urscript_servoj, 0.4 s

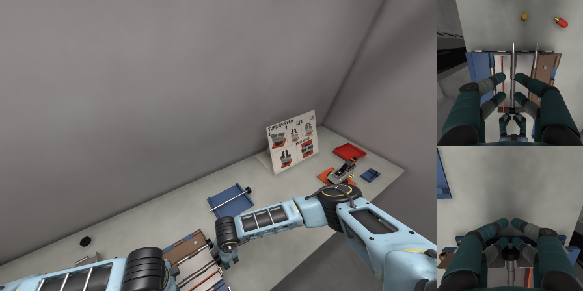R joints 56 29 -106 106 -130 71 68, 307 -68 60, 0 0 -100, -94 -34 0, 4, tips 19 -10 131, 19 10 131, -19 10 131, -19 -10 131. L joints 38 48 -85 140 -139 93 108, 229 117 166, 1 0 -100, 94 34 1, 14, tips 19 15 131, 19 -15 131, -19 -15 131, -19 14 131. Torso joints 911. Base. Camera 136 -14 769, 74 -12 -66, -16 -99 0
servoj([0.9730, 0.5116, -1.8463, 1.8492, -2.2750, 1.2318, 1.1935]) # right
rq_move(246) # right
set_thumb([0.019, -0.010, 0.131]) # right
set_index([0.019, 0.010, 0.131]) # right
set_middle([-0.019, 0.010, 0.131]) # right
set_ring([-0.019, -0.010, 0.131]) # right
servoj([0.6593, 0.8417, -1.4805, 2.4422, -2.4274, 1.6263, 1.8904]) # left
rq_move(223) # left
set_thumb([0.019, 0.015, 0.131]) # left
set_index([0.019, -0.015, 0.131]) # left
set_middle([-0.019, -0.015, 0.131]) # left
set_ring([-0.019, 0.014, 0.131]) # left
set_torso([0.911])
set_base([0.000, 0.000, 0.0000])

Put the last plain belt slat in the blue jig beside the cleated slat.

servoj([1.1137, 0.6499, -1.8859, 2.0197, -2.1950, 1.1644, 0.8294]) # right
rq_move(223) # right
set_thumb([0.019, -0.015, 0.131]) # right
set_index([0.019, 0.015, 0.131]) # right
set_middle([-0.019, 0.016, 0.131]) # right
set_ring([-0.019, -0.015, 0.131]) # right
servoj([0.6859, 0.8442, -1.2633, 2.2048, -2.2587, 1.5827, 2.0880]) # left
rq_move(221) # left
set_thumb([0.019, 0.016, 0.131]) # left
set_middle([-0.019, -0.016, 0.131]) # left
set_ring([-0.019, 0.015, 0.131]) # left
set_base([0.000, 0.000, -0.0001])
